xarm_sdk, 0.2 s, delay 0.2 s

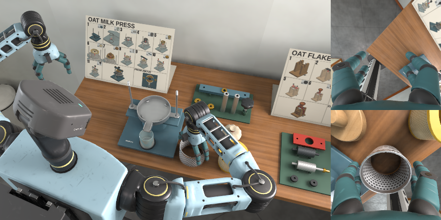R 404 -241 71, 0 0 -100, -60 -80 0, 112, tips 19 -66 131, 19 66 131, -19 66 131, -19 -66 131. L 402 329 271, 0 0 -100, 79 -61 0, 84, tips 18 50 131, 19 -50 131, -19 -50 131, -19 50 131. Base. Camera -166 -380 1083, 55 24 -80, 38 -92 -2
right.set_servo_cartesian([404.0, -240.7, 71.3, 179.9, 0.2, -37.2])
right.set_gripper_position(850)
right.move_thumb(18.6, -66.0, 131.1)
right.move_index(18.6, 65.9, 131.1)
right.move_middle(-18.6, 65.8, 131.2)
right.move_ring(-18.6, -65.8, 131.2)
left.set_servo_cartesian([401.6, 328.7, 270.5, -179.8, 0.0, 52.1])
left.set_gripper_position(635)
left.move_thumb(18.2, 49.7, 131.2)
left.move_index(18.6, -50.0, 131.1)
left.move_middle(-18.6, -49.7, 131.5)
left.move_ring(-18.6, 49.7, 131.4)
base.move(0.0, 0.0, 0.0)

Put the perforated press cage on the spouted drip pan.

right.set_servo_cartesian([404.0, -240.6, 70.9, 180.0, 0.2, -37.2])
right.set_gripper_position(694)
right.move_thumb(18.6, -54.0, 131.1)
right.move_index(18.6, 53.9, 131.1)
right.move_middle(-18.6, 53.8, 131.2)
right.move_ring(-18.6, -53.8, 131.2)
left.move_thumb(18.2, 49.8, 131.2)
left.move_index(18.6, -50.3, 131.6)
left.move_middle(-18.6, -50.0, 131.4)
left.move_ring(-18.6, 50.0, 131.3)
base.move(0.0, 0.1, 0.0)
